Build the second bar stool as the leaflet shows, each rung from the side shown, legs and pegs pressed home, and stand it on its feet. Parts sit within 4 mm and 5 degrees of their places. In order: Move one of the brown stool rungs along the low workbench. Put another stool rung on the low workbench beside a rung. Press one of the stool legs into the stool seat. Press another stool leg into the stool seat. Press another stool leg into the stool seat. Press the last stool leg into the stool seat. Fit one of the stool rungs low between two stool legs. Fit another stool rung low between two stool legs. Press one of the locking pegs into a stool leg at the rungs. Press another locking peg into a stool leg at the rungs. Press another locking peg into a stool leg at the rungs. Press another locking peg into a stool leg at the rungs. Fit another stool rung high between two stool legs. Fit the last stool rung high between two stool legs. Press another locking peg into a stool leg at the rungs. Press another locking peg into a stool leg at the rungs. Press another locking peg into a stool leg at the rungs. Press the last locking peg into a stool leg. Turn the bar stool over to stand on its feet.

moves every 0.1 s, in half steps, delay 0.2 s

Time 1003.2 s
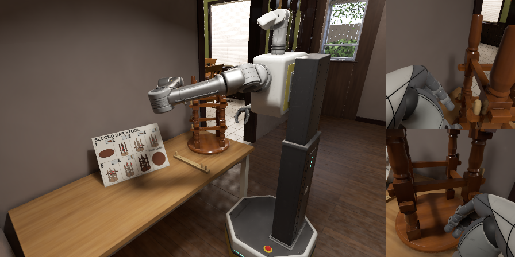C523 R582656646473586457415500553044t514521634i525581636m506581635r488581631e690568669 L478608614553581524539501408013t515470634i516428635m507453580r489457571e463567491

L493534458500464500500
L492534461500464500500
L492536464499462501500
L492540467497462500500
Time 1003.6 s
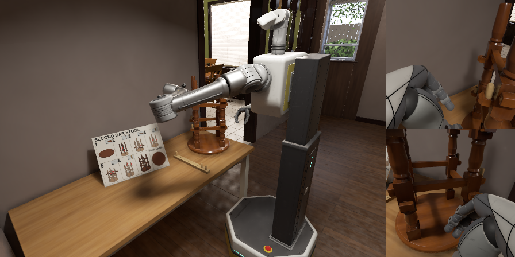C523 R582656646473586457415500553044t514521634i525581636m506581635r488581631e690568669 L476615607545581537562501421013t515470634i516428635m507453580r489457571e467575479

L490546471499462501500e533562477
L490552474500464500500e535568482
L490556477500464500500e540576488
L490562480500462500500e546582497
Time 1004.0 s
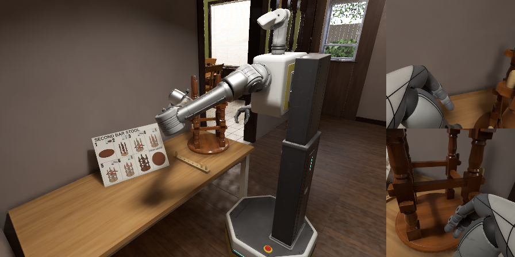C523 R582656647473586457415500553044t514521634i525581636m506581635r488581631e690568669 L474623602535582545578501438013t515470634i516428635m507453580r489457571e474588473

L489564488499462501500
L489572496499462501500
L487576503499462501500
L487582506499462501500
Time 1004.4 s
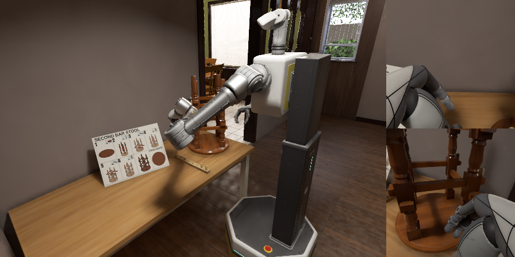C523 R582656646473586457415500553044t514521634i525581636m506581635r488581631e690568669 L471636599522582553592500461013t515470634i516428635m507453580r489457571e483605474

L485586508500462503500e559578539
L483588507500462503500e560570543
L481588509499462501500e561566548
L484588512500462500500e560562553
